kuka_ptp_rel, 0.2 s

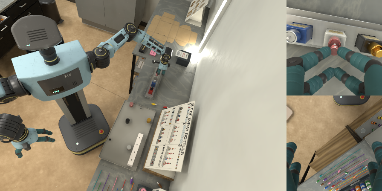R joints -20 131 45 121 132 -85 -38, 357 -201 399, 0 0 -100, 0 100 0, 112, tips 19 -66 131, 19 66 131, -19 66 131, -19 -66 131. L joints 87 122 -112 79 -83 66 94, 122 702 108, 0 0 -100, -76 65 0, 7, tips 18 12 130, 19 -12 130, -19 -5 128, -19 5 128. Torso joints 723. Base. Camera 711 15 1198, -37 35 -86, 51 85 13

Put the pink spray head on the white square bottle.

R: PTP_REL {A1 -0.06, A2 0.12, A3 0.05, A4 -0.05, A5 0.04, A6 0.03, A7 0.03}
L: PTP_REL {A1 0.07, A2 -0.25, A3 -0.71, A4 -0.21, A5 0.18, A6 -0.62, A7 0.69}
L: GRIP(0.0)
